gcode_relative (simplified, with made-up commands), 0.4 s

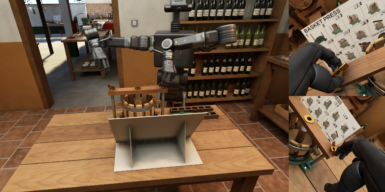R 407 -393 346, 0 -1 -100, 77 64 0, 66, tips 15 6 124, 23 87 126, 6 87 125, -10 40 66, -22 39 59. L 404 -47 281, 6 -16 -98, -96 -29 0, 12, tips 14 -32 124, 24 -58 126, 6 -61 125, -10 -43 56, -22 -42 51. Base. Camera 1318 5 664, -88 -16 -45, -17 99 -2

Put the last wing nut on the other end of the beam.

T1 G91 G1 X0.1 Y-0.3 Z-0.1 A0.0 B0.0 C0.0 S65.7
T2 G91 G1 X1.2 Y0.7 Z0.9 A-0.1 B-0.1 C-11.7 S0.0
M100 (base) -0.1 0.3 0.0
